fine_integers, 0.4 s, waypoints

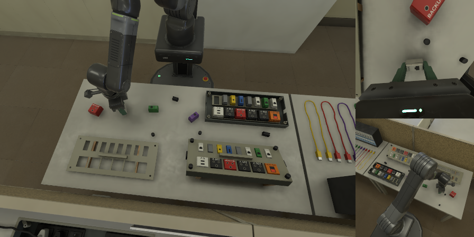R 501 -226 747, 0 0 -100, -92 -38 0, 44. Base. Camera 843 76 1430, -41 -6 -91, -10 99 -2
50107,-22631,74654,-26075,17478,-66,4373,0,0,0

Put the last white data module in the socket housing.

50100,-22252,79076,-26298,17135,-54,3172,3,-11,1
